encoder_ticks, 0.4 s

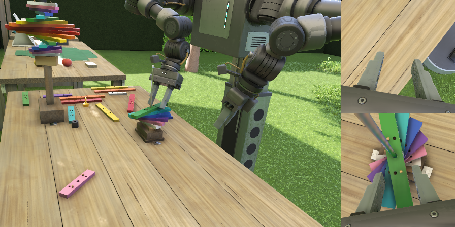R joints 91 -19 -111 98 -67 -32 -5, 435 150 113, 43 25 -87, 51 -86 0, 42. L joints 108 90 -126 133 -54 -3 -114, 333 394 133, 19 -37 -91, -89 -45 0, 42. Torso joints 776. Base. Camera 817 972 427, -44 -82 -36, -89 44 9
3080,1837,789,3163,1289,1683,1987,42,3273,3074,619,3564,1437,2017,746,42,776,0,0,2048

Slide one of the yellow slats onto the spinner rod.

3115,1870,814,3255,1235,1687,2073,42,3273,3073,619,3565,1437,2017,748,42,776,0,0,2048
